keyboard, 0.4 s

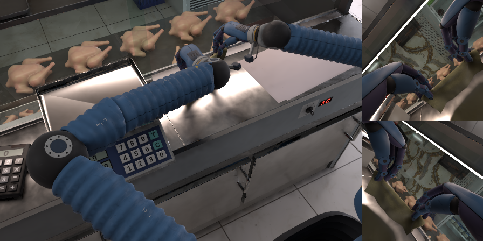R 117 793 957, -40 87 27, -66 -48 57, 1, tips 16 28 144, 25 44 143, 6 45 142, -10 42 138. L 7 793 868, -19 87 46, 44 49 -75, 2, tips 15 -29 144, 23 -46 143, 6 -47 143, -10 -42 138. Camera 898, -2 78 62, 100 2 0

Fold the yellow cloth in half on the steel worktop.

R> a2 q1 j1 x1 L> a1 r1 i1 q1 x2
